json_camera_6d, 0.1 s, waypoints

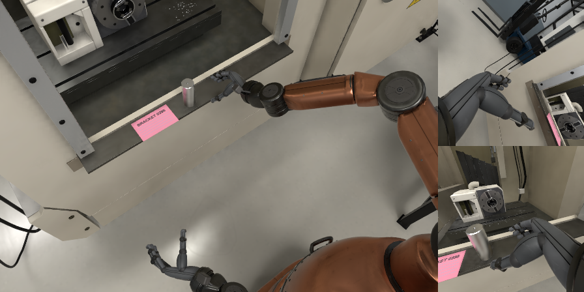R -13 -173 1094, -82 25 51, 1 -89 46, 70, tips 13 -2 104, 18 80 106, 3 81 105, -10 81 102. L -130 236 905, -34 -86 38, 87 -44 -23, 81, tips 13 10 103, 18 -89 104, 3 -89 105, -11 -90 102. Camera 1264, 2 -46 -89
{"right": {"position": [-0.013, -0.173, 1.094], "rotation": [-0.568, -0.380, -0.730, 0.011, -0.890, 0.455], "gripper": 0.070, "thumb": [0.013, -0.002, 0.104], "index": [0.018, 0.080, 0.106], "middle": [0.003, 0.081, 0.105], "ring": [-0.010, 0.081, 0.102]}, "left": {"position": [-0.130, 0.236, 0.905], "rotation": [-0.363, -0.255, -0.896, 0.869, -0.439, -0.227], "gripper": 0.081, "thumb": [0.013, 0.010, 0.103], "index": [0.018, -0.089, 0.104], "middle": [0.003, -0.089, 0.105], "ring": [-0.011, -0.090, 0.102]}}

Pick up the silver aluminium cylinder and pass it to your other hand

{"right": {"position": [-0.026, -0.171, 1.099], "rotation": [-0.577, -0.380, -0.723, 0.010, -0.889, 0.458], "gripper": 0.070, "thumb": [0.013, -0.002, 0.104], "index": [0.018, 0.081, 0.106], "middle": [0.003, 0.081, 0.105], "ring": [-0.010, 0.081, 0.102]}, "left": {"position": [-0.130, 0.236, 0.905], "rotation": [-0.362, -0.255, -0.896, 0.870, -0.438, -0.227], "gripper": 0.081, "thumb": [0.013, 0.010, 0.103], "index": [0.018, -0.089, 0.104], "middle": [0.003, -0.089, 0.105], "ring": [-0.011, -0.090, 0.102]}}
